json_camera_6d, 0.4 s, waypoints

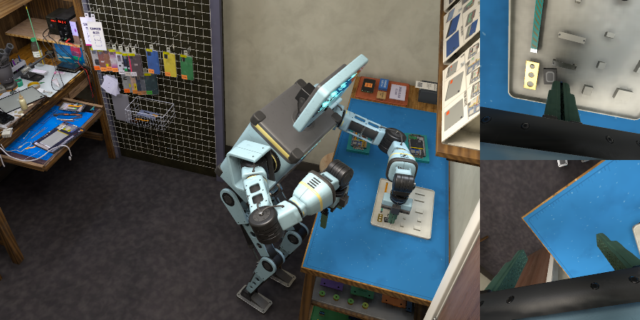R 336 201 1730, 0 76 65, 61 -51 60, 110. L 627 247 1954, 0 76 65, 94 23 -27, 2. Base. Camera 2329, 0 -76 -65
{"right": {"position": [0.336, 0.201, 1.730], "rotation": [-0.790, -0.397, 0.467, 0.613, -0.511, 0.603], "gripper": 0.110}, "left": {"position": [0.627, 0.247, 1.954], "rotation": [0.354, -0.606, 0.713, 0.935, 0.231, -0.268], "gripper": 0.002}, "base": [0.000, 0.000, 0.000]}

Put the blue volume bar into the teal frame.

{"right": {"position": [0.336, 0.201, 1.730], "rotation": [-0.790, -0.397, 0.467, 0.613, -0.511, 0.603], "gripper": 0.110}, "left": {"position": [0.628, 0.231, 1.942], "rotation": [0.352, -0.606, 0.713, 0.936, 0.230, -0.267], "gripper": 0.004}, "base": [0.000, 0.000, 0.000]}
